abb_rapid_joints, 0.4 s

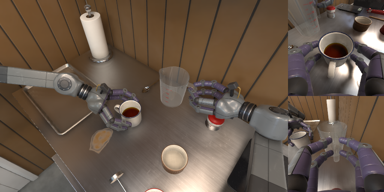R joints 78 31 -111 38 4 76 158, 806 -116 1013, 5 96 -28, 100 -5 0, 17, tips 22 -19 175, 22 18 175, -22 19 175, -22 -17 175. L joints 45 67 -71 110 -72 20 -139, 594 43 944, 43 -75 -50, -86 -50 0, 96, tips 22 58 176, 22 -57 176, -22 -57 176, -22 57 176. Torso joints 662. Camera 365 -278 1517, 45 45 -77, 68 -73 -4
T_ROB_R: MoveAbsJ [78.0,31.2,-111.0,37.9,4.3,76.2,157.7], vmax, fine, tool0;
T_ROB_R: g_MoveTo 17.0;
T_ROB_R: Set_thumb [22.1,-18.7,175.2];
T_ROB_R: Set_index [22.1,17.5,175.0];
T_ROB_R: Set_middle [-22.1,19.4,174.5];
T_ROB_R: Set_ring [-22.1,-16.8,174.9];
T_ROB_L: MoveAbsJ [44.7,66.7,-71.3,110.4,-72.2,20.4,-138.5], vmax, fine, tool0;
T_ROB_L: g_MoveTo 96.3;
T_ROB_L: Set_thumb [22.1,58.4,175.9];
T_ROB_L: Set_index [22.1,-57.1,176.2];
T_ROB_L: Set_middle [-22.1,-56.9,176.3];
T_ROB_L: Set_ring [-22.1,56.9,176.3];
Set_torso [662.1];

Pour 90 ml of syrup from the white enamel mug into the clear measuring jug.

T_ROB_R: MoveAbsJ [78.0,31.2,-111.0,38.0,4.3,76.1,157.7], vmax, fine, tool0;
T_ROB_R: g_MoveTo 2.1;
T_ROB_R: Set_thumb [22.1,-7.4,170.8];
T_ROB_R: Set_index [22.1,0.4,167.8];
T_ROB_R: Set_middle [-22.1,4.4,169.3];
T_ROB_R: Set_ring [-22.1,-0.8,168.5];
T_ROB_L: g_MoveTo 81.9;
T_ROB_L: Set_thumb [22.1,53.0,175.9];
T_ROB_L: Set_index [22.1,-50.5,175.7];
T_ROB_L: Set_middle [-22.1,-50.4,175.7];
T_ROB_L: Set_ring [-22.1,50.4,175.7];
